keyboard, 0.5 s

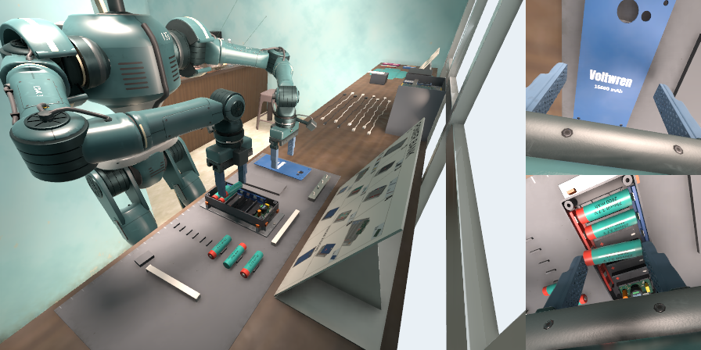R -73 379 535, 0 100 -1, 63 0 78, 64. L 75 419 753, 0 100 0, -55 0 -83, 100. Base. Camera 462, 1 54 84, 100 -2 0

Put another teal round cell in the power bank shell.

R> d2 w3 q6 x5
